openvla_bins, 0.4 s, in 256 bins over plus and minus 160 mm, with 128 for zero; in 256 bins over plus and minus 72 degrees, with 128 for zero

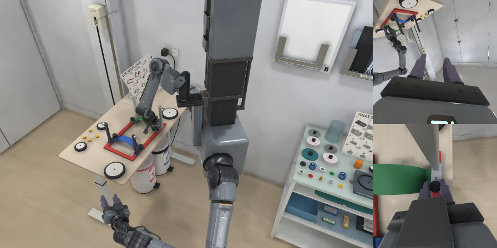R -204 21 1939, 17 34 92, 95 20 -25, 27. L -328 319 1170, -50 -44 75, -81 -8 -59, 44. Base. Camera 2228, -1 -75 -66

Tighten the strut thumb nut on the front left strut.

129 129 127 129 182 175 63 128 128 128 128 128 128 119 128 128 128
